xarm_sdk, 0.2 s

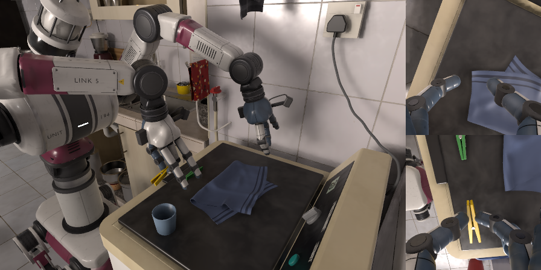R 578 17 92, 1 10 -100, 100 -4 0, 6, tips 0 -15 144, 23 87 141, 0 9 146, -23 87 141. L 732 281 82, 29 10 -95, 33 -95 0, 33, tips 0 27 145, 23 -100 131, 0 -24 147, -23 -100 131. Camera 988 -352 459, -55 70 -46, 80 60 -3
right.set_servo_cartesian([577.9, 17.2, 92.2, 179.8, -5.5, 87.4])
right.set_gripper_position(43)
right.move_thumb(0.0, -14.8, 144.1)
right.move_index(23.0, 87.4, 141.0)
right.move_middle(0.0, 9.3, 145.8)
right.move_ring(-23.0, 87.4, 141.0)
left.set_servo_cartesian([732.4, 281.1, 82.3, 179.9, -18.1, 19.1])
left.set_gripper_position(224)
left.move_thumb(0.0, 26.5, 144.7)
left.move_index(23.0, -100.5, 131.1)
left.move_middle(0.0, -24.3, 146.6)
left.move_ring(-23.0, -100.5, 131.1)

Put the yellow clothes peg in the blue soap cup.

right.set_servo_cartesian([591.4, 1.4, 114.4, 180.0, -14.6, 85.4])
right.set_gripper_position(0)
right.move_thumb(0.0, -7.4, 141.3)
right.move_index(23.0, 87.5, 140.9)
right.move_middle(0.0, -2.6, 140.8)
right.move_ring(-23.0, 87.5, 140.9)
left.set_servo_cartesian([732.5, 280.6, 82.3, 179.9, -18.1, 19.1])
left.move_thumb(0.0, 26.4, 144.9)
left.move_index(23.0, -103.5, 128.1)
left.move_middle(0.0, -24.6, 146.7)
left.move_ring(-23.0, -103.5, 128.1)
